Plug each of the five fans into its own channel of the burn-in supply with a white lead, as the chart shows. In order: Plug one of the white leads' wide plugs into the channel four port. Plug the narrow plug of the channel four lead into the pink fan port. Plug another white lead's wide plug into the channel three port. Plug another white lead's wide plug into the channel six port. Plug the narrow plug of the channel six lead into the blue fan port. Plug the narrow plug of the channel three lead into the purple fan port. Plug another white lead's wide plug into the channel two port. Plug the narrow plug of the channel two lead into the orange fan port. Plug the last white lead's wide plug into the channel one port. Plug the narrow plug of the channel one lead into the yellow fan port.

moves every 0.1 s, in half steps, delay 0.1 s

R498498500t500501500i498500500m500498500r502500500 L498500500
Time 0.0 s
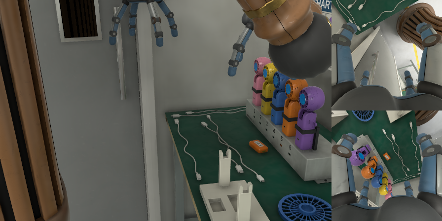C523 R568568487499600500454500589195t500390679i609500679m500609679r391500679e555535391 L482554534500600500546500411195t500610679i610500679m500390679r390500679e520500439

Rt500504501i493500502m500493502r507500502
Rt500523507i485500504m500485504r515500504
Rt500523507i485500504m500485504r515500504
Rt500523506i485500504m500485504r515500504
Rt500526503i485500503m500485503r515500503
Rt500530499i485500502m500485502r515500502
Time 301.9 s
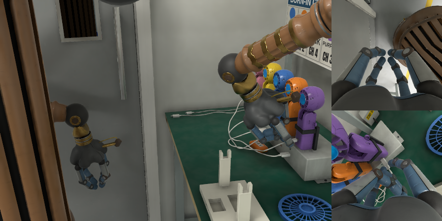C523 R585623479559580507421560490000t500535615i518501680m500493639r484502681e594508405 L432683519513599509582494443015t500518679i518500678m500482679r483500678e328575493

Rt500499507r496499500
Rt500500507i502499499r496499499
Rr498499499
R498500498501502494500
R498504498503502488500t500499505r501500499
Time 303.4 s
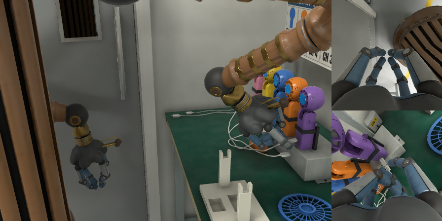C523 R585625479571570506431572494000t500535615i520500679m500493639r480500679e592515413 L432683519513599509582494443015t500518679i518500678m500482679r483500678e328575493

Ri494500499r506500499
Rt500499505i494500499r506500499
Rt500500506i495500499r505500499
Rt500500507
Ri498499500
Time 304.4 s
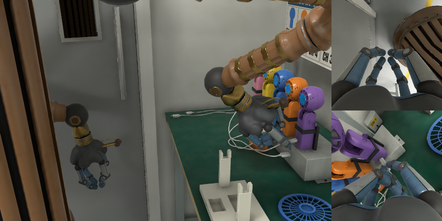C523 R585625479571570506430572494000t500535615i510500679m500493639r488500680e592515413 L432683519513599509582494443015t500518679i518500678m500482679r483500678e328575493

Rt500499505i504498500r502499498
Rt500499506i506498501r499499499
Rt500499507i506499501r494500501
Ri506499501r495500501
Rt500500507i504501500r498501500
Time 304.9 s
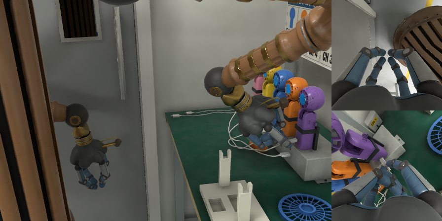C523 R585625479571570506430572494000t500535615i514499680m500492639r486500679e592515413 L432683519513599509582494443015t500518679i518500678m500482679r483500678e328575493

Ri502501499r500500499
Rt500499505r500500499
hold
Rr499500500
hold
Rt500499506r499500500
hold
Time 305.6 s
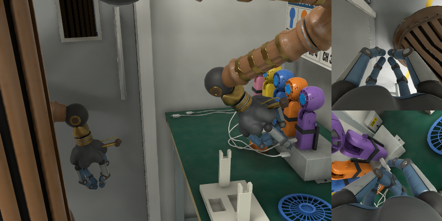C523 R585625479571570506430572494000t500535615i517500679m500492639r483500679e592515413 L432683519513599509582494443015t500518679i518500678m500482679r483500678e328575493

Rt500500507
hold
R498502500500504498500
R498504504500508496500t500499505
R498502504499508494500
R500502504500508496500
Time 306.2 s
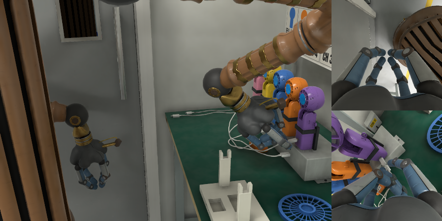C523 R585626480573568503432573496000t500535615i517500679m500493639r483500679e591517415 L432683519513599509582494443015t500518679i518500678m500482679r483500678e328575493

hold
R498500500502502498500t500499506
Rt500499507
hold
hold
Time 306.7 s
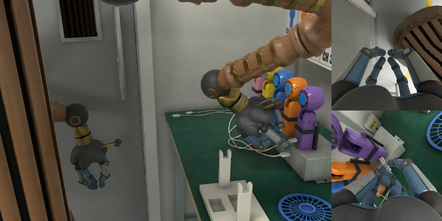C523 R585626480574567501433574499000t500535615i517500679m500493639r483500679e591520417 L432683519513599509582494443015t500518679i518500678m500482679r483500678e328575493

R500498498
Rt500499505i494500499r506500499
Rt500499504
Ri494500499r506500499
Rt500499505i496500500r505500500
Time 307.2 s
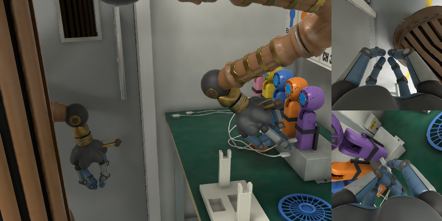C523 R585626480574567501433574499000t500535615i513500679m500493639r487500679e591519417 L432683519513599509582494443015t500518679i518500678m500482679r483500678e328575493

Rt500500506i495500499r502500500
Rt500500507i494500499r502500500
Ri493500498
Ri493499497
Ri493499496
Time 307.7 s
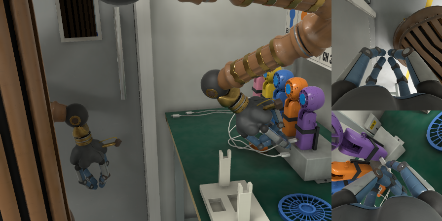C523 R585626480574567501433574499000t500535615i510500680m500493639r488501680e591519417 L432683519513599509582494443015t500518679i518500678m500482679r483500678e328575493

Rt500499505i496499497r505499498
Ri499498498r506498497
Ri502498499r508498496
Rr509498496
Rt500499506i506499501r494499501
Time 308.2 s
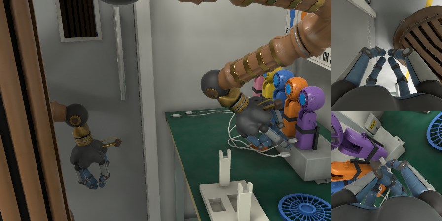C523 R585626480574567501433574499000t500535615i512500680m500493639r491500679e591519417 L432683519513599509582494443015t500518679i518500678m500482679r483500678e328575493

Rt500499507i506499501r494500501
Ri506500500
Ri503501500r494501501
Ri500501499r496501500
Rt500499505
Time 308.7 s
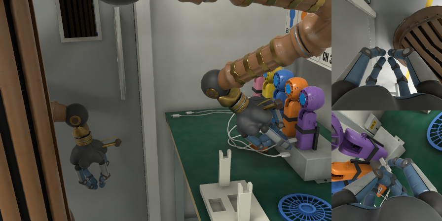C523 R585626480574567501433574499000t500535615i519500680m500493639r485500679e591519417 L432683519513599509582494443015t500518679i518500678m500482679r483500678e328575493

Rt500499504
hold
Rt500499505
Rt500500506
Rt500500507
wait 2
R498496498
Rt500499505
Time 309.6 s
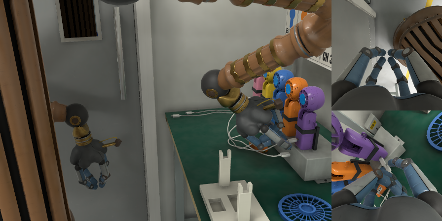C523 R585626480574567501433574499000t500535615i518500679m500493639r483500679e591519417 L432683519513599509582494443015t500518679i518500678m500482679r483500678e328575493

hold
R500498498
hold
Rt500499506
Ri494500499r506500499
Rt500499507
Ri494500499r506500499
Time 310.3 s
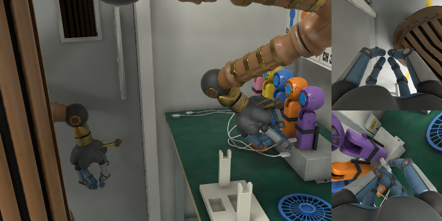C523 R585626480574567501433574499000t500535615i517500679m500493639r483500679e591519417 L432683519513599509582494443015t500518679i518500678m500482679r483500678e328575493

Ri495500499r505500499
Rt500499505i497500500r503500500
Rt500499504i494500499
hold
Rt500499505i494500499
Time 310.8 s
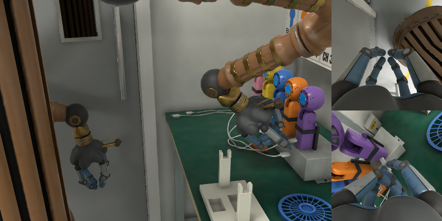C523 R585626480574567501433574499000t500535615i512500679m500493639r489501679e591519417 L432683519513599509582494443015t500518679i518500678m500482679r483500678e328575493

Rt500500506i493499498r503499499
Rt500500507i493499497r505498498
Ri495499496r508497496
Ri500498498r511497495
Ri503498500r511496494
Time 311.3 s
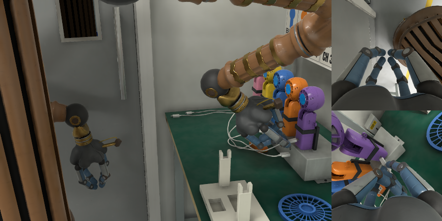C523 R585626480574567501433574499000t500535615i509500680m500493639r488501680e591519417 L432683519513599509582494443015t500518679i518500678m500482679r483500678e328575493

Rt500499505i502498499r511496494
Ri498499498
Ri493499496r506498497
Ri490501495r502499498
hold
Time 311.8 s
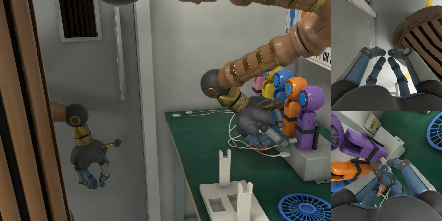C523 R585626480574567501433574499000t500535615i515499680m500493639r494499677e591519417 L432683519513599509582494443015t500518679i518500678m500482679r483500678e328575493

hold
hold
hold
hold
hold
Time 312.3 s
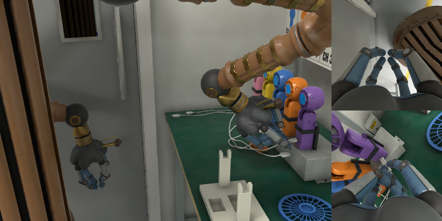C523 R585626480574567501433574499000t500535615i513500679m500493639r492499677e591519417 L432683519513599509582494443015t500518679i518500678m500482679r483500678e328575493

hold
hold
hold
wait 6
R500496496499496506500
R499492494499492512500
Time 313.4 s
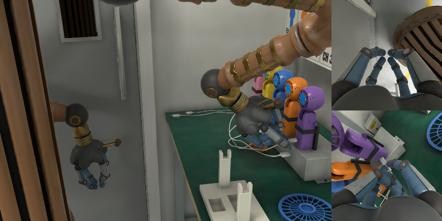C523 R585626480574567501433574499000t500535615i513500679m500493639r492499677e591519417 L432683519513599509582494443015t500518679i518500678m500482679r483500678e328575493

R499488494500490516500e511462467
R499488492500490518500e510460463
R499490492500490516500e508464465
R499492494499492514500
R500494496499496508500
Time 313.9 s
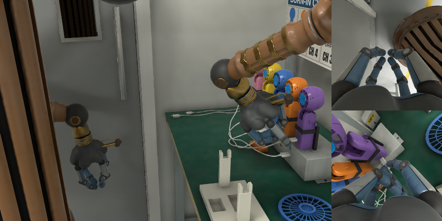C523 R585624479564576506424565492000t500535614i513500679m500493639r492499677e593510408 L432683519513599509582494443015t500518679i518500678m500482679r483500678e328574494

hold
hold
hold
hold
hold
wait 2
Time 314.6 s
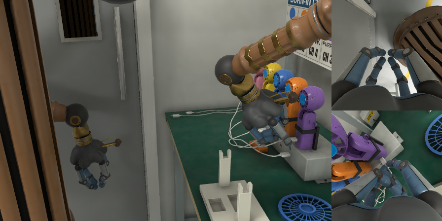C523 R585623479561579507422562490000t500535614i513500679m500493639r492498677e594508406 L432683519513599509582494443015t500518679i518500678m500482679r483500678e328574494

R502498498
R504498500
R504498500
R506498499
R508498499
R508500499
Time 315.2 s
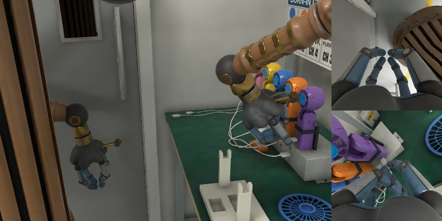C523 R586623479561579507422562490000t500535615i513502679m500493639r492501677e594508406 L432683519513599509582494443015t500518679i518500678m500482679r483500678e328574494

R508500499
R506500499500500500500
hold
Rt500500507i495496499r497497502
R506498499i494493499r498496503
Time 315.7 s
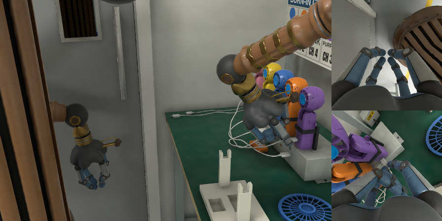C523 R586623479561579507421561490000t500535614i513502679m500492639r492501677e594508406 L432683519513599509582494443015t500518679i518500678m500482679r483500678e328574494

R508498499i494491499r499495502
R510498499t500499505i493490498r500494501
R512498501i494490497r504494498
R514498501r506494496
R516498498
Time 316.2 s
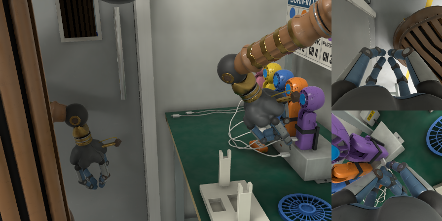C523 R586623479561579507421561490000t500535615i508501679m500493639r487499681e594507406 L432683519513599509582494443015t500518679i518500678m500482679r483500678e328574494

R516498498
R516498498
Rt500499508i503498500r505501498
Rt500499507i506496501r508501496
Ri506494501r511500495
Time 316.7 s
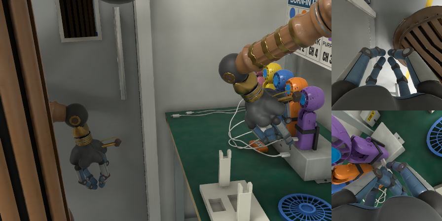C523 R587623479560579507421561490000t500535615i509504679m500493639r487502680e594507405 L432683519513599509582494443015t500518679i518500678m500482679r483500678e328575494

Rt500499505i505490501r512496494
Rt500499504i501490500r510493494
Ri496490499r508490495
hold
hold
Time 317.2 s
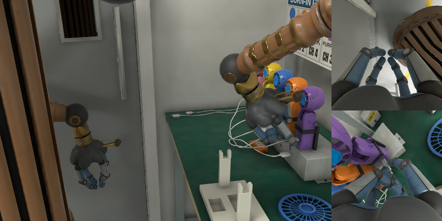C523 R588623479561579507421561490000t500535614i518498682m500493639r493503678e594507405 L432683519513599509582494443015t500518679i518500678m500482679r483500678e328574494

R500498496t500500507i491505497r496495502
R493498495i490508496r494492503
R491500495r493491503
R490500497r495490502
R490500499t500499505i495502498r500495500
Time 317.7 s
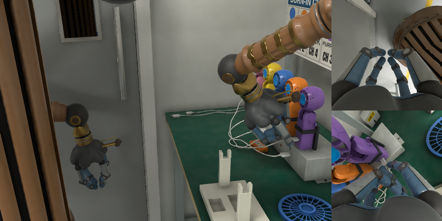C523 R587623479561579507422561490000t500535615i512504680m500493639r487497680e594507405 L433683519513599509582494443015t500518679i518500678m500482679r483500678e328574494

Ri495503497r505502498
Ri494504497r505507498
hold
Rt500499506i506496501r494504501
Rt500499507i506493502
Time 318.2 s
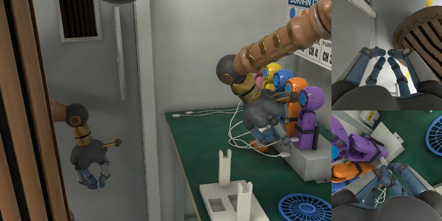C523 R586623479561579507422561490000t500535614i507508678m500493639r489498680e594508406 L432683519513599509582494443015t500518679i518500678m500482679r483500678e328574494

R498498498i506493501
Ri506496501r494501501
Ri506499500r495501500
Rt500499505i506499501
Rt500499504i504500500r499500499
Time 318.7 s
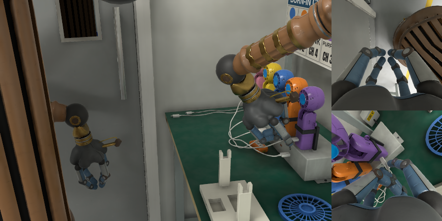C523 R586623479561579507422561490000t500535615i516500679m500493640r480500681e594508406 L432683519513599509582494443015t500518679i518500678m500482679r483500678e328574493

Rr501500499
Rt500499505
Rt500499506r501500499
Rt500500507
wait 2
R490482497500500504500
R477466496501500506500t500499505
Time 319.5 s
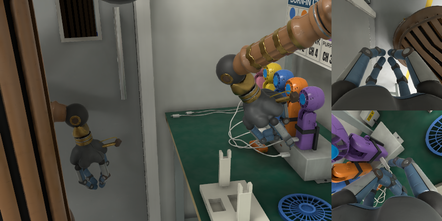C523 R586623479561579507422561490000t500535615i519500679m500493639r481500679e594508406 L432683519513599509582494443015t500518679i518500678m500482679r483500678e328574494

R467464493
R457468495498498502500
R442468504498496502500
R429470518498494502500t500499506
R430482546498484502500t500499507e492498561
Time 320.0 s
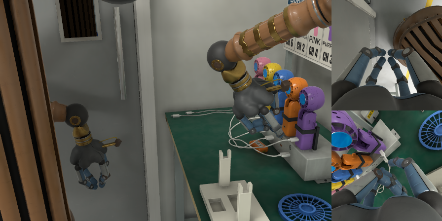C523 R575614478558581508420558489000t500535615i519500679m500493639r481500679e594504406 L432683519513599509582494443015t500518679i518500678m500482679r483500678e328574493

R437494571498476502500e488502574
R442500583498474504500e484504574
R445502586499472506500e483500568
R447502584499472506500t500499505
R444500582498472504500t500499504
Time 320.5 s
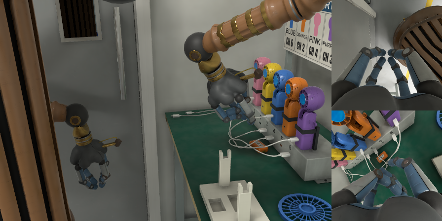C523 R558612498552583518422555471000t500535615i519500679m500493640r481500679e590504425 L432683519513599509582494443015t500518679i518500678m500482679r483500678e328574494

R445500584498470504500
R447502586499470506500t500499505
R447504586501470506500t500499506e476498555
R449506584499468506500t500500507
R451512584496462504500
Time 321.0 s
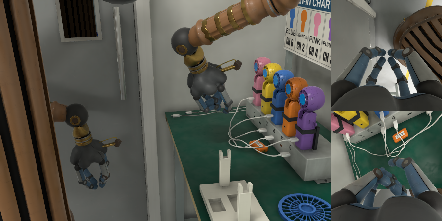C523 R542614523542586529431551449000t500535614i519500679m500492639r481500679e583505443 L432683519513599509582494443015t500518679i518500678m500482679r483500678e328574493

R451518584496456504500
R453524583497450506500
R457528585497446506500t500499505e476494539
R461532585497446506500
R463534584494446505500
